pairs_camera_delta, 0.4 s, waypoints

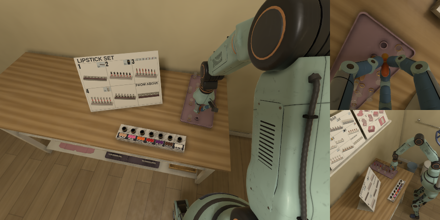R 175 -6 774, 0 56 83, -99 -13 9, 9, tips 0 -12 146, 11 6 146, -11 7 146. Base. Head -3 56. Camera 746, 0 -56 -83

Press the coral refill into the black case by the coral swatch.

position x=-57 y=+4 z=-29 rotation rx=+0.1 ry=+3.0 rz=+5.9 grip=-9 thumb thumb_x=+0 thumb_y=+11 thumb_z=-6 index index_x=-13 index_y=-7 index_z=-8 middle middle_x=+14 middle_y=-10 middle_z=-9 | base forward=+0 left=+0 turn_left=+0.0
